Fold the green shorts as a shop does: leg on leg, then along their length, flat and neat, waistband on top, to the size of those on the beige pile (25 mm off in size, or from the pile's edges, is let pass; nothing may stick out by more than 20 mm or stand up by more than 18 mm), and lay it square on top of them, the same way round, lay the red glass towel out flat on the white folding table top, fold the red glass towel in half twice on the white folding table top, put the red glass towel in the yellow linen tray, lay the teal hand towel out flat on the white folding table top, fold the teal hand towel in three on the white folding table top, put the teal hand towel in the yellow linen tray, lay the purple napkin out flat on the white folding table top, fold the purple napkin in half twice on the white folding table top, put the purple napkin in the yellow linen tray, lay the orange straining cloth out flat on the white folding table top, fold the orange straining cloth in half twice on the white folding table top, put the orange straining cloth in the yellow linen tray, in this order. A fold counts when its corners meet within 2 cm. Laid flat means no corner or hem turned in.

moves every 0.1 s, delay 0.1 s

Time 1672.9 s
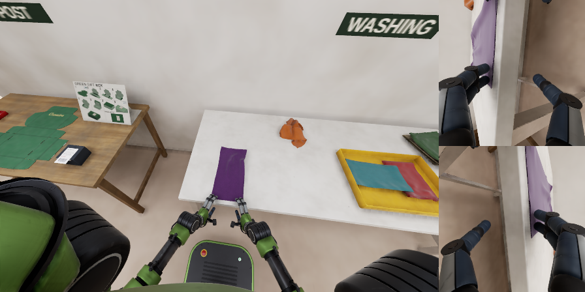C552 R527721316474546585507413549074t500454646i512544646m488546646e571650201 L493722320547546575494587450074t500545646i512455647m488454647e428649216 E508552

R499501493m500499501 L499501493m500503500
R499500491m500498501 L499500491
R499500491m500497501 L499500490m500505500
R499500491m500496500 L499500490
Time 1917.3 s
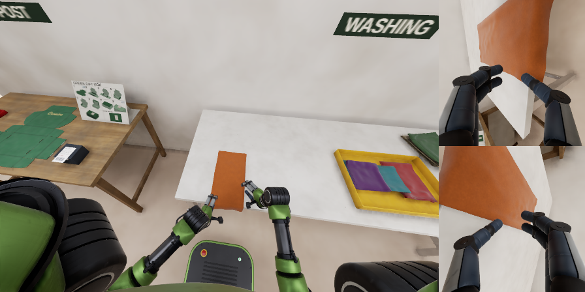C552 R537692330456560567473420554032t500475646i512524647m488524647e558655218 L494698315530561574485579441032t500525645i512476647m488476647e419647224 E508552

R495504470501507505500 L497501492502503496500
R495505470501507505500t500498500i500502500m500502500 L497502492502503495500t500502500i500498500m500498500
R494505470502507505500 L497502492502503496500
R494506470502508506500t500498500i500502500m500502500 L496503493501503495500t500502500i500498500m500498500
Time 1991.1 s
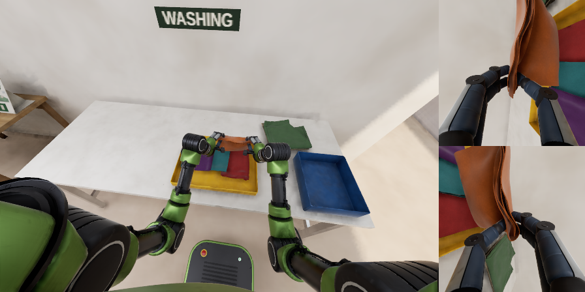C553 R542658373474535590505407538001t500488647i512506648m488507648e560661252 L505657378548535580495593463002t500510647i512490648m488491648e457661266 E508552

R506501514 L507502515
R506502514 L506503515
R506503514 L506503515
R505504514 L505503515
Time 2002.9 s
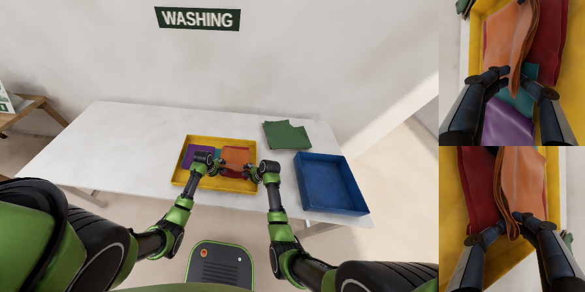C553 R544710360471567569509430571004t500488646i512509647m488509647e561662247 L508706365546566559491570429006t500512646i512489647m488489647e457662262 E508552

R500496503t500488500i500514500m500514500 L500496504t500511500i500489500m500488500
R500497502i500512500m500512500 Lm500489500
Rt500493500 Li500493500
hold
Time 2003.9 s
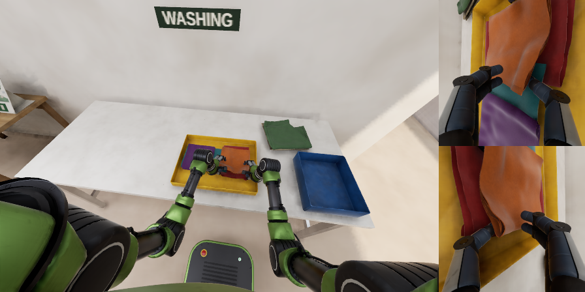C553 R544708361471567569509431571031t500476646i512523647m488523647e561662248 L508705366545567559491569428031t500524646i512477647m488477647e457662263 E508552

R498497488499500500500 L498497487499501500500
R498497487499500500500t500498500i500502500m500502500 L498498486t500502500i500498500m500498500
R497497487499500500500i500501500 L498498486499500500500i500499500
R497497487t500498500i500502500m500502500 L498498486499500501500t500502500i500498500m500498500
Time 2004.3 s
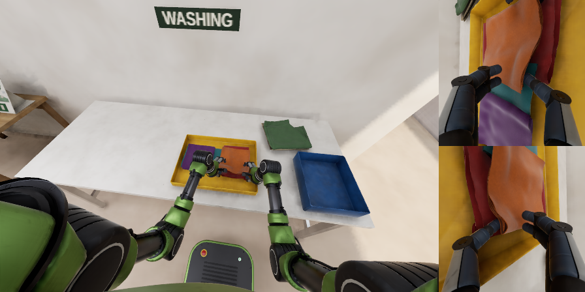C553 R544708357471567568510432572035t500474646i512525647m488525647e561663245 L507704362545568558490568428034t500526646i512475647m488475647e456662260 E508552

R497495487499500500500t500499500i500501500 L498498487498500501500t500501500i500499500
R498494487498500500500 L498497488
R499492488 L498495489
R499490490 L498493490m500501500
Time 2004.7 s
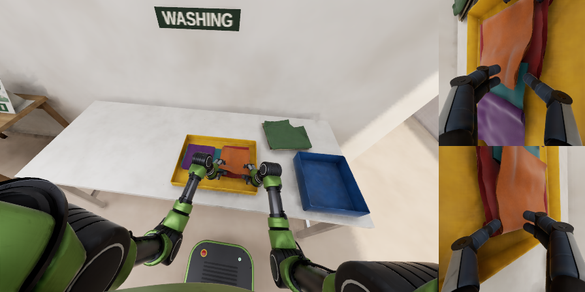C553 R543706352471568567510433573038t500472646i512527647m488527647e561663242 L507703357545569557490567426037t500528646i512473647m488473647e455663257 E508552

R499489492m500499500 L499491492
R499488494 L499490493
R499488494 L499489495
R500487495t500501500i500499500 L498489495t500499500i500501500
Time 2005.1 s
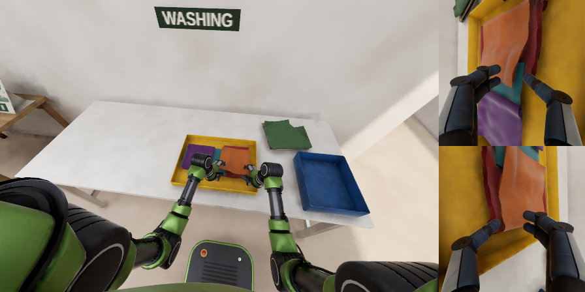C553 R543703350471569566510433574037t500472646i512527647m488526647e561663240 L506701355545569556490567426037t500528646i512473647m488474647e455663255 E508552

R500487494 L498489495
R500487495501500500500m500499500 L498489495t500498500m500501500
R500487495t500501500i500499500 L498489496501500500500t500499500i500501500
R501487495502500500500 L497489496
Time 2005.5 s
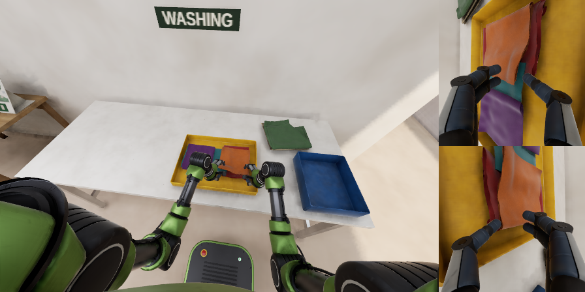C553 R542699348471569566510433574036t500473646i512526647m488526647e561663239 L506697353545569557490567426036t500527646i512474647m488474647e454663254 E508552

R501486495 L497489496502500499500
R502486495t500501500i500499500m500499500 L496488496t500499500i500501500m500501500
R502487495501500500500 L496489496
R503487496 L495489496501500500500
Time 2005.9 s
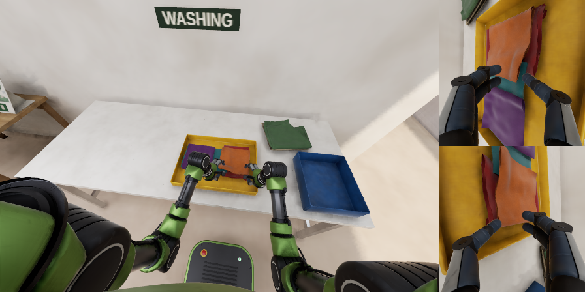C553 R543694347471568568510432573035t500474646i512525647m488525647e561663237 L505693352545568558490568427034t500526646i512475647m488475647e454663253 E508552

R503487496501500500500 L495489497
R503488497501500500500i500499500 L495489497501500500500i500501500
R502490497 L496490498501500500500
R502492498501500500500 L497492498
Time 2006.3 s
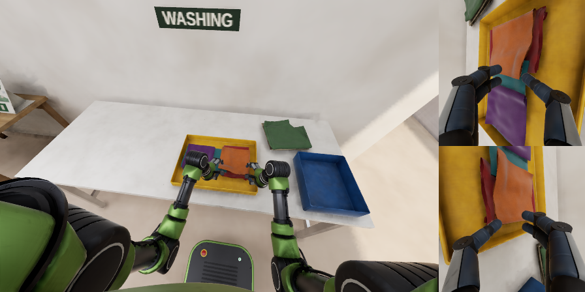C553 R544690345471567568510431572033t500474646i512525647m488525647e561664237 L503690351545568558490569428033t500525646i512475647m488476647e453663252 E508552

hold
hold
hold
R501496496501499500500t500498500i500503500m500502500
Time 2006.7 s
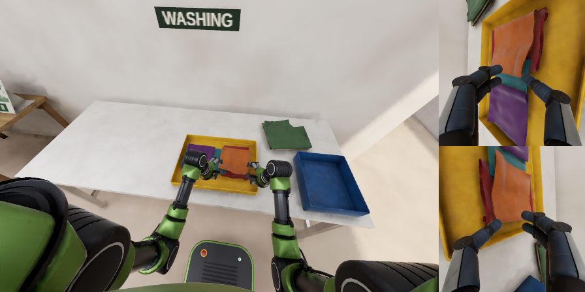C553 R545688345471567569510431571033t500474646i512524647m488525647e561664237 L502688351545567559490569428033t500525646i512476647m488476647e453663252 E508552

R503492494t500496500i500504500m500504500
R505487490502499500500t500493500i500508500m500507500
R507484487503499500500t500497500i500503500m500503500
R508482484504499500500t500491500i500510500m500509500
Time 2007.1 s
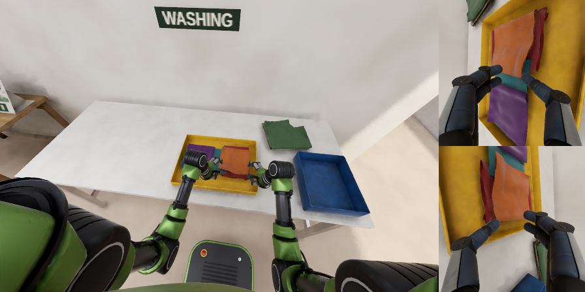C553 R546685343470566569509430570042t500470646i512529647m488529647e561664235 L502688351545567559490569428033t500525646i512476647m488476647e453663252 E508552

R509482483504499501500t500497500i500503500m500504500
R509482483504499501500t500489500i500511500m500511500
R509483483504498501500t500497500i500503500m500503500
R510484482504499500500t500490500i500510500m500510500
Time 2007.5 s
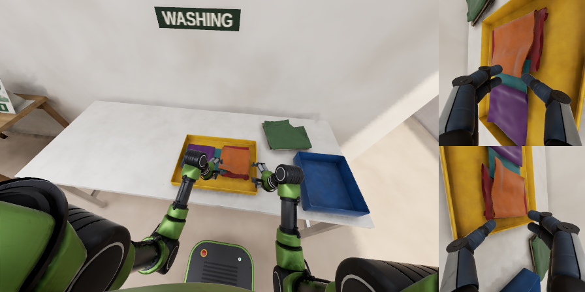C553 R549679338468562572509426567057t500462646i512536647m488536647e561664230 L502688351545567559490569428033t500525646i512476647m488476647e453663252 E508552

R510484482504499500500t500497500i500503500m500503500
R510484481503499500500t500489500i500511500m500511500
R509484481503498501500t500497500i500504500m500504500
R510485481503499501500t500489500i500511500m500511500
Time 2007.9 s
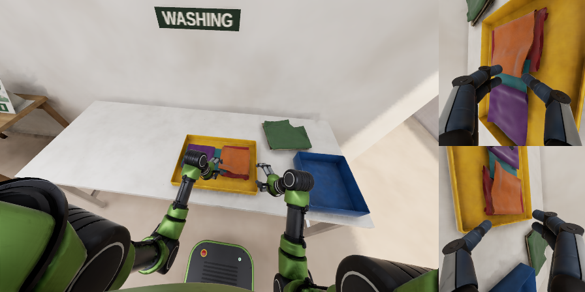C553 R553673332467559574508424564072t500455646i512544647m488544647e560664225 L502688351545567559490569428033t500525646i512476647m488476647e453663252 E508552

R510487481504499501500t500496500i500504500m500504500
R508490483503499500500t500489500i500512500m500512500
R506492487503499500500t500487499i500514499m500514499
R503495492
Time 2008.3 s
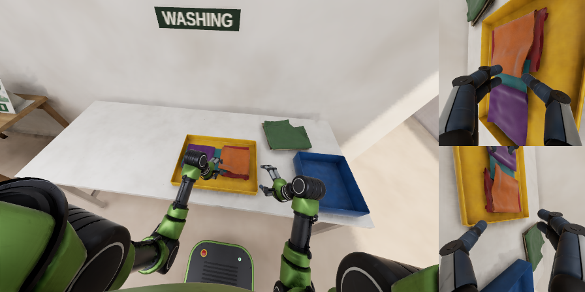C553 R556669326465555576508421561090t500446646i512553647m488553647e558663220 L502688351545567559490569428033t500525646i512476647m488476647e453663252 E508552

hold
Rt500497500i500503500
Rm500501500
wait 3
R500499499
hold
hold
R500499499 L499499500501502501500
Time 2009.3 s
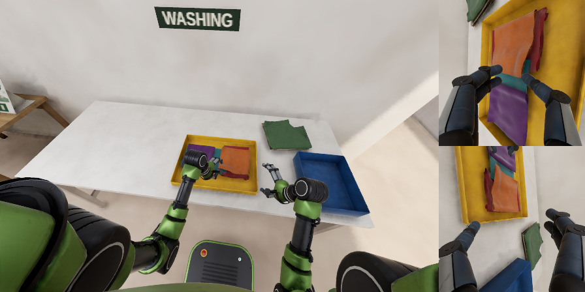C553 R556668324465555576508421560111t500436645i512564647m488563646e557663218 L502688351545567559490569428033t500525646i512476647m488476647e453663252 E508552

L497499501502505502500
L495500502502508504500
L494500503503511505500
L493500504503512506500
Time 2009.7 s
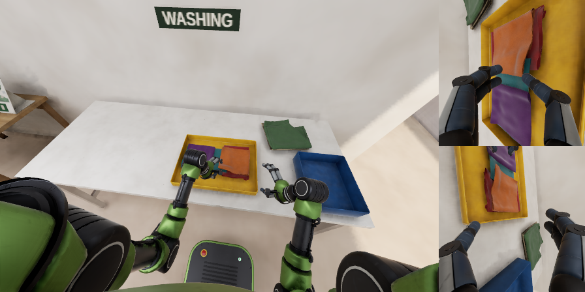C553 R557668324465555576508421560111t500436645i512564647m488563646e557663218 L501688352547568557483570431033t500525646i512476647m488476647e453663253 E508552

L493500505504513506500
L493500506504513507500
L494501506503514507500
L495501506503513507500
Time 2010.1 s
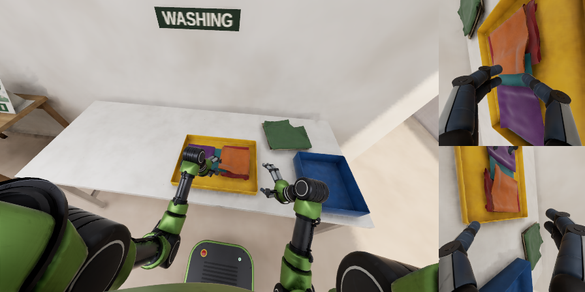C553 R557668324465555576508421560111t500436645i512564647m488563646e557663218 L499688354550569552467571438033t500525646i512476647m488476647e454663255 E508552

L495501506503513507500
L496501506504513506500
L496501507504513506500
L496501507504513506500
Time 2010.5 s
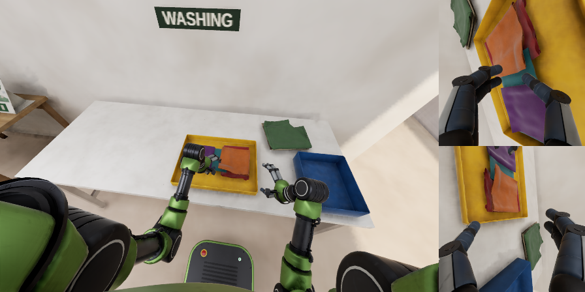C553 R557668324465555576508421560111t500436645i512564647m488563646e557663218 L498689356553571546452570447033t500525646i512476647m488476647e455663259 E508552

L497501507503513506500
L497503507502514504500
L497504508501514502500i500499500
L497506509501515500500
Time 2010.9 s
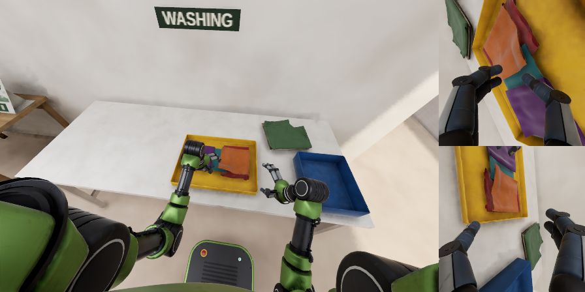C553 R557668324465555576508421560111t500436645i512564647m488563646e557663218 L497690359556573540440568458033t500525646i512476647m488476647e456662263 E508552

L497507509500515499500
L497508510500515499500
L498509510500515500500
L498510511501515500500
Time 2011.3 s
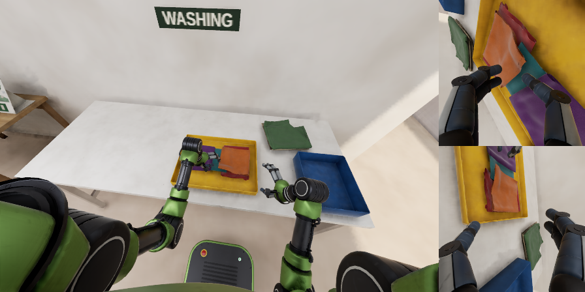C553 R557668324465555576508421560111t500436645i512564647m488563646e557663218 L496693362563572528434569470033t500525646i512475647m488476647e456661268 E508552

L499511512501515500500t500501500m500499500
L499512512501515500500
L499513512500514500500
L499511510500512500500
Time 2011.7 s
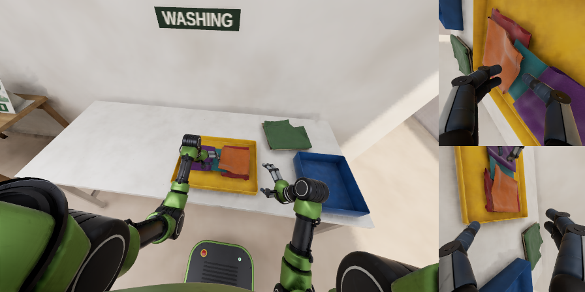C553 R557668324465555576508421560111t500436645i512564647m488563646e557663218 L496697366567572517430569483034t500526646i512475647m488475647e456659274 E508552

L499508508500509500500
L500504504
L500501501501502500500
L500500499
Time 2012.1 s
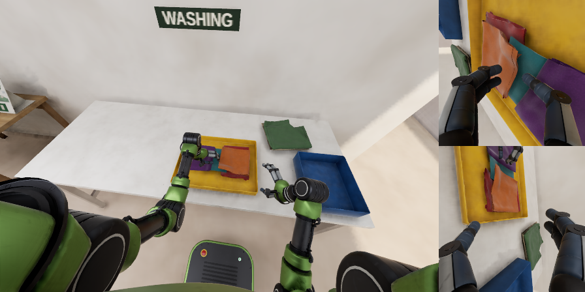C553 R557668324465555576508421560111t500436645i512564647m488563646e557663218 L496700368569572510429569490034t500526646i512475647m488475647e457657279 E508552

hold
L500499499500500500500
Li500499500
L502500499500501500500
L503501499500501501500t500501500i500498500m500499500
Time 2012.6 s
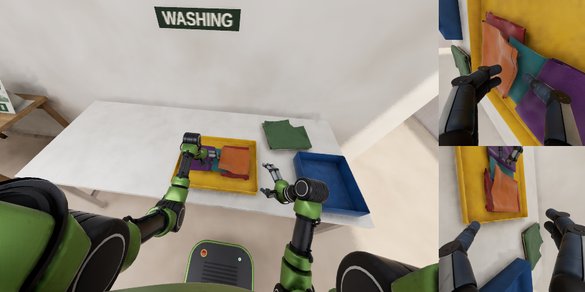C553 R557668324465555576508421560111t500436645i512564647m488563646e557663218 L496700368569572510429569491034t500526646i512475647m488475647e457657280 E508552

L505502499500502502500
L506502498500502502500t500502500i500498500m500498500
L507503498499502503500
L507504498499502503500t500503500i500498500m500497500
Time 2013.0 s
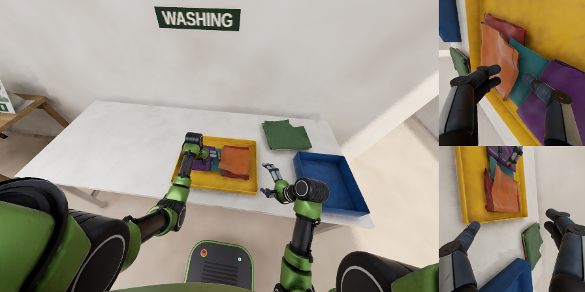C553 R557668324465555576508421560111t500436645i512564647m488563646e557663218 L498701368567573508427568492037t500528646i512473647m488474647e457657280 E508552

L507504498499502503500t500502500m500498500
L507504498500502502500
L506503499500502502500
L506504499
